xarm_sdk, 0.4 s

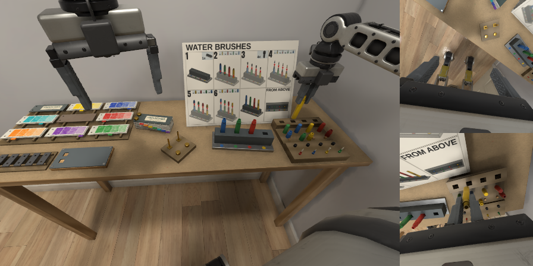R 403 -543 135, 0 0 -100, -36 -93 0, 15. L 403 -16 292, 0 0 -100, 0 -100 0, 110. Camera 114 -33 448, 65 -29 -71, -41 -91 0
right.set_servo_cartesian([403.1, -542.7, 135.4, 179.8, -0.3, -21.3])
right.set_gripper_position(114)
left.set_servo_cartesian([403.1, -15.5, 292.2, -180.0, 0.0, 0.1])
left.set_gripper_position(850)

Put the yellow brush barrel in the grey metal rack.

right.set_servo_cartesian([392.5, -458.4, 154.0, 180.0, 0.1, -25.2])
right.set_gripper_position(0)
left.set_servo_cartesian([403.0, -15.6, 292.2, -180.0, 0.0, 0.1])
